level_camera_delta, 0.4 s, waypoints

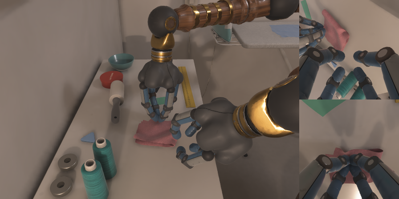R 15 468 577, -5 98 -18, 48 -13 -87, 3, tips 0 -11 180, 11 1 181, 0 12 181, -11 1 181. L 77 410 403, -46 74 49, 76 61 -22, 32, tips 0 26 179, 26 0 179, 0 -26 179, -26 0 179. Camera 504, -2 58 82, 100 3 0

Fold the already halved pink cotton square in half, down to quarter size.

R494480498500500500535t500479500i521500499m500519498r480500499 L500500500500500500501t500501500i500500500m500500500r500500500
